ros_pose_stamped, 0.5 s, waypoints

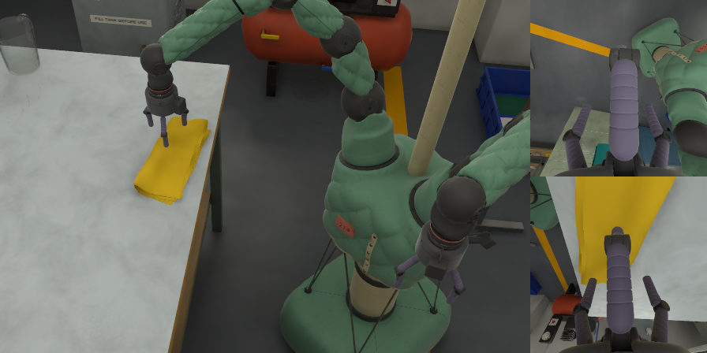R 449 -494 898, -4 -1 -100, 99 -12 -4, 91. L 370 301 1046, 0 0 -100, 0 -100 0, 102. Camera 1048 569 2027, -46 -50 -73, -77 64 4
right_pose: {position: {x: 0.4494, y: -0.4939, z: 0.8975}, orientation: {x: -0.748, y: -0.663, z: 0.020, w: 0.010}}
right_gripper: {position: 0.0914}
left_pose: {position: {x: 0.3699, y: 0.3013, z: 1.0459}, orientation: {x: 1.000, y: 0.002, z: 0.000, w: 0.000}}
left_gripper: {position: 0.1020}

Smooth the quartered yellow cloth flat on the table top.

right_pose: {position: {x: 0.5536, y: -0.4830, z: 0.8970}, orientation: {x: -0.685, y: -0.728, z: 0.007, w: -0.026}}
right_gripper: {position: 0.1020}
left_pose: {position: {x: 0.3693, y: 0.3015, z: 1.0461}, orientation: {x: 1.000, y: 0.002, z: 0.000, w: 0.000}}
